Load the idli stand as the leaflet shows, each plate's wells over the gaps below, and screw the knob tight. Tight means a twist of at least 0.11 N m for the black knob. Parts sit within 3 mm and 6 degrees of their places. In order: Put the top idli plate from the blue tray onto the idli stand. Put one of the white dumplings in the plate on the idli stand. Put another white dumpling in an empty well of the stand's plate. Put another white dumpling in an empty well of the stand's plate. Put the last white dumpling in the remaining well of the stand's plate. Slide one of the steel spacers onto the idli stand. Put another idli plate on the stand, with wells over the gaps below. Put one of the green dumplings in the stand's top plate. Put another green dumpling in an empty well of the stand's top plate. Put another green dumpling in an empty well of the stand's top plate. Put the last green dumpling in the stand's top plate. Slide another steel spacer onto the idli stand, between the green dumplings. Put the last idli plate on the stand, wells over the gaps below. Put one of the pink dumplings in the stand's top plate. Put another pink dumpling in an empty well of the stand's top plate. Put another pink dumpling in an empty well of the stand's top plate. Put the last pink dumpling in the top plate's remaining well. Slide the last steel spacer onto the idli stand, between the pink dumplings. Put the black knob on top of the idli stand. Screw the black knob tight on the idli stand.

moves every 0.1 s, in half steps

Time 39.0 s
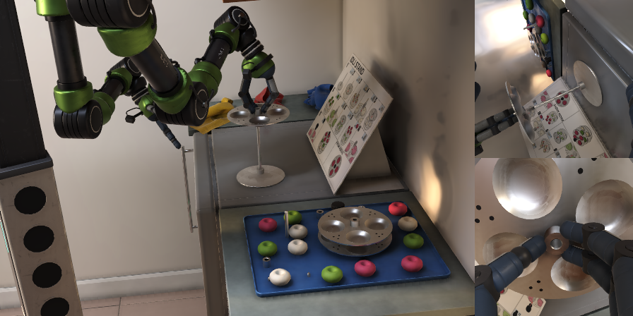C525 R501661672496600498406497533011t500485645i512514647m488513646e457629601 L437682691558535426509587548126t500575645i512426647m488426647e386650639

hold
R497498501
hold
hold
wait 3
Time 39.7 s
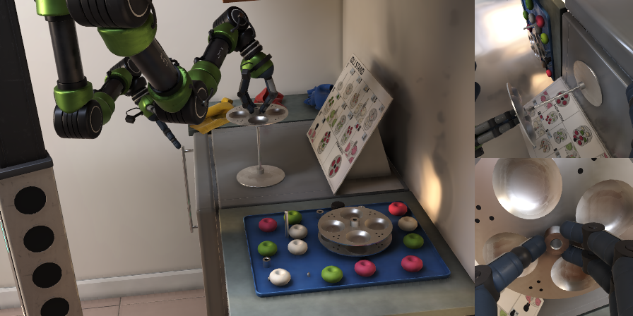C525 R500661673496600498405497533011t500485645i512514647m488513646e457628602 L437682691558535426509587548126t500575645i512426647m488426647e386650639

R500496496
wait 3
R498500496
R498504496
R499506497t500506498i500491496
R499506497502500501500
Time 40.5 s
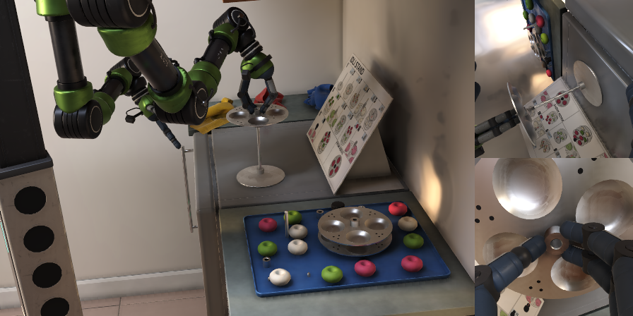C525 R500661673496600498406497533011t500485645i512514646m488513646e457629601 L437682691558535426509587548126t500575645i512426647m488426647e386650639

R501504498
R499502497
hold
R499500497
